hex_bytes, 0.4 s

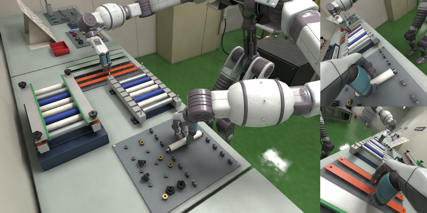R -316 670 1125, 1 100 -4, 53 -4 -85, 32, tips 22 32 153, 33 84 154, 9 85 154. L 105 689 599, 10 98 -15, 53 -18 -83, 18, tips 21 -39 153, 34 -77 154, 8 -77 154. Base. Camera 723, 0 66 76, 100 0 0

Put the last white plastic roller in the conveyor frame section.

800800800800800800BA3800800800800800800800800800802840538800800800F9D800800800800800800800800800800800800
